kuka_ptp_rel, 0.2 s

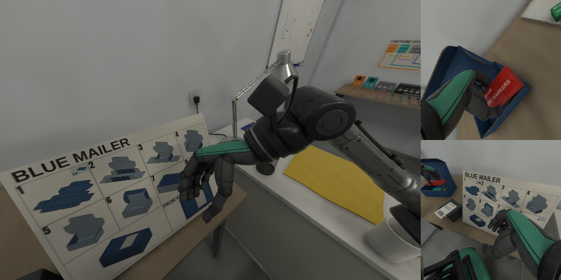R joints 71 47 -40 135 93 -78 53, 341 -4 974, -46 38 -80, 76 64 -12, 40, tips 15 19 124, 21 75 125, 4 74 125, -12 75 122, -28 77 109. L joints -26 34 82 128 50 -99 1, 218 612 889, -18 14 -97, -80 -60 6, 50, tips 15 -13 125, 21 -79 125, 4 -78 126, -12 -73 121, -27 -75 110. Torso joints 150. Base. Camera 205 -9 1204, 81 -9 -58, -9 -100 2

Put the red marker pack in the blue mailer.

R: PTP_REL {A1 -0.01, A2 -0.03, A3 -0.03, A4 -0.08, A5 -0.01, A6 0.00, A7 -0.05}
R: GRIP(40.2)
L: PTP_REL {A1 0.07, A2 0.34, A3 -1.00, A4 -6.17, A5 -6.13, A6 4.17, A7 1.49}
L: GRIP(35.4)
